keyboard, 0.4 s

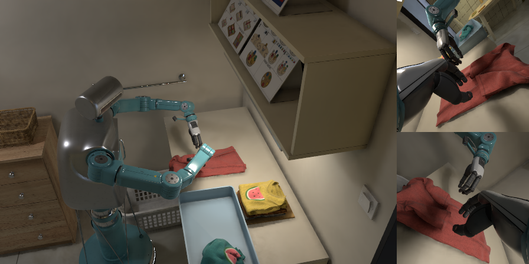R -11 1286 1459, 1 99 17, 1 -17 99, 31, tips 15 24 124, 21 70 125, 4 70 125. L -54 1287 1603, 8 99 -15, -40 17 90, 27, tips 15 -27 124, 21 -68 125, 4 -69 125. Base. Camera 1378, -2 60 80, 100 3 0

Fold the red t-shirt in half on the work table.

R> d37 f7 w16 k5 q6 j1 x3 thumb 0 1 0 index 1 0 0 middle 0 1 0 L> d37 f7 w4 i5 e7 j2 z3
